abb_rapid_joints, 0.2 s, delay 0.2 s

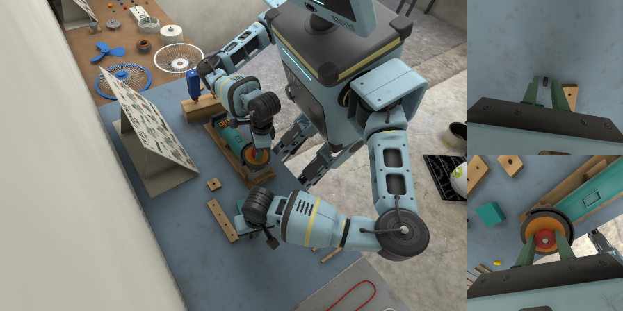R joints 94 -7 -79 102 71 -107 118, 323 113 120, 0 1 -100, -25 -97 -1, 39. L joints 94 65 -87 112 -104 79 -48, 439 336 25, 0 1 -100, 99 -11 0, 25. Torso joints 425. Base. Camera 633 588 861, -25 -54 -81, -92 39 3
T_ROB_R: MoveAbsJ [93.6,-6.7,-78.5,102.2,71.3,-106.7,118.5], vmax, fine, tool0;
T_ROB_R: g_MoveTo 39.0;
T_ROB_L: MoveAbsJ [94.2,64.6,-87.2,111.8,-104.5,78.9,-48.0], vmax, fine, tool0;
T_ROB_L: g_MoveTo 24.9;
Set_torso [424.7];
Set_base [0.0,0.0,0.0];

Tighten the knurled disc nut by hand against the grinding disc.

T_ROB_R: MoveAbsJ [94.5,-6.4,-79.2,102.3,72.5,-105.7,118.6], vmax, fine, tool0;
T_ROB_R: g_MoveTo 54.0;
